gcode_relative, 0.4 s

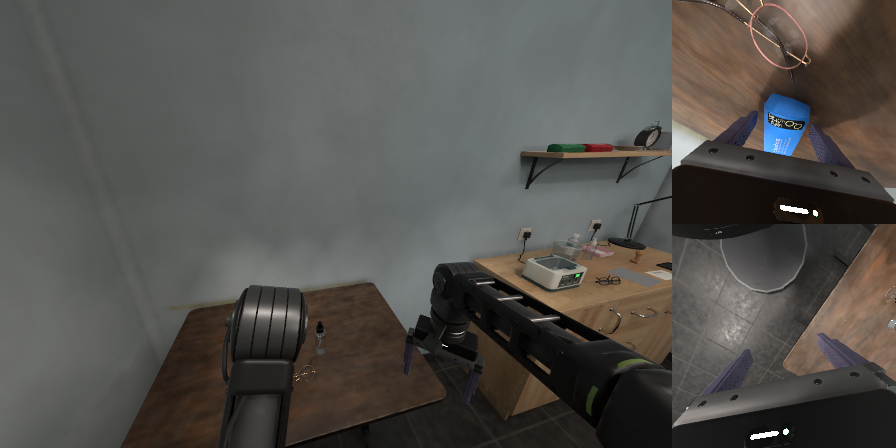R 461 37 237, 0 0 -100, 0 100 0, 110. L 399 558 26, 27 49 -83, -95 27 -15, 88. Camera 52 49 740, 80 48 -35, 52 -86 0

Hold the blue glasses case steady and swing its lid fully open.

T1 G91 G1 X0.0 Y0.1 Z0.0
T2 G91 G1 X-2.1 Y0.4 Z14.1
